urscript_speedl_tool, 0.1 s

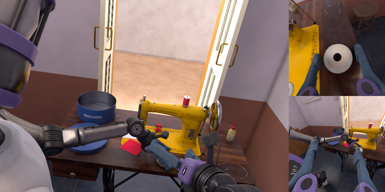R 118 405 464, -42 25 87, 86 40 30, 100. L 186 732 796, 74 67 -4, -5 0 -100, 94. Camera 753, 6 49 87, 99 -12 0

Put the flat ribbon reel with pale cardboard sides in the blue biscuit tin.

speedl(in_tool([0.000, 0.000, 0.000, 0.00, 0.00, 0.00]), a=5) # right
rq_move(0) # right
speedl(in_tool([0.000, 0.000, 0.000, 0.00, 0.00, 0.00]), a=5) # left
rq_move(117) # left
